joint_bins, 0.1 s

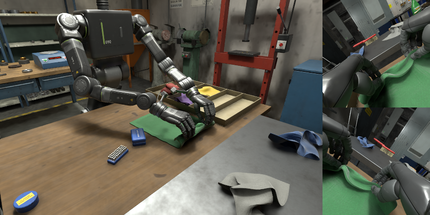R joints 36 9 -35 61 11 -24 26, 661 -64 846, 41 24 -88, 88 16 45, 1, tips 16 43 122, 21 60 126, 3 59 126, -13 53 122, -27 54 110. L joints 38 11 -42 62 6 -25 38, 659 57 846, 41 -24 -88, -88 15 -45, 1, tips 17 -43 121, 21 -61 126, 4 -58 126, -13 -53 122, -28 -55 109. Torso joints 370. Base. Camera 1051 -616 1272, -64 64 -42, 71 70 -2

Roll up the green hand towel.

119 123 138 130 112 142 130 0 128 128 128 128 128 128 128 128 128 128 128 128 128 128 128 118 122 141 131 107 137 131 1 128 128 128 128 128 128 128 128 128 128 128 128 128 128 128 128 128 128 128
